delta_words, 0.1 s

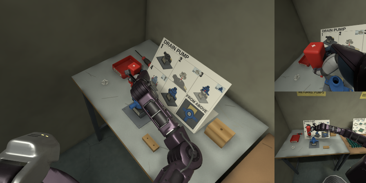R -16 649 635, -55 60 58, 74 2 68, 37, tips 12 15 104, 19 64 106, 4 65 106, -10 66 102, -24 84 88. Base. Camera 891, 0 77 64, 100 0 0

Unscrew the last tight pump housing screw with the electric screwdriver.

R down 8 away 1 tipnear 1 close 15t498522495i499491499m499492498r499496498l500500500 B500500500
